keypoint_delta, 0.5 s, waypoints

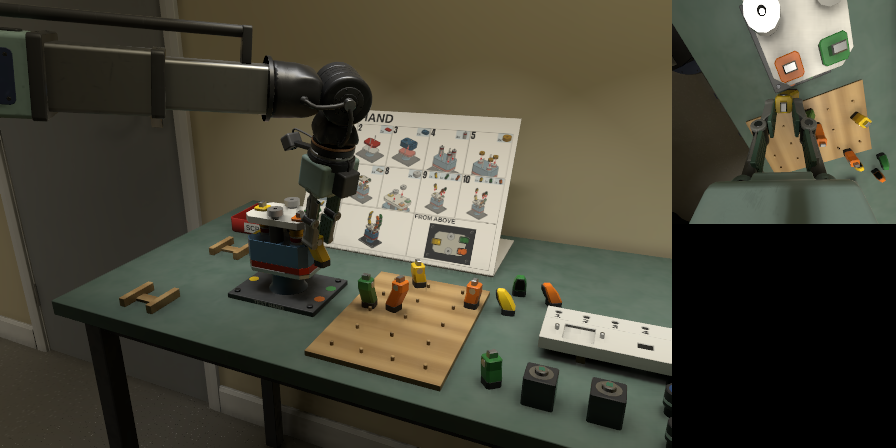R -35 319 819, -18 97 19, 72 0 70, 20. Base. Camera 456, -1 35 94, 100 2 0

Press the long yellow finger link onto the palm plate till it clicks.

R476383515527501521505501484 B500500500
